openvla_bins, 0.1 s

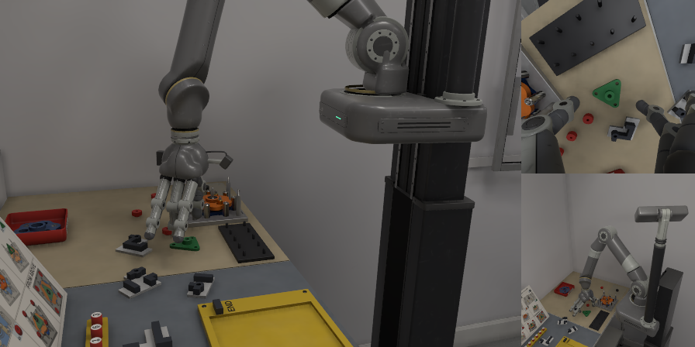R -163 102 1101, -2 96 27, -23 26 -94, 99, tips 0 -62 176, 30 124 157, 0 60 178, -30 125 157. Base. Camera 467, 2 -96 -28

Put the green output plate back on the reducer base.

128 129 128 128 128 128 128 128 128 128 128 128 128 128 128 128 128 128 128 128 128 128
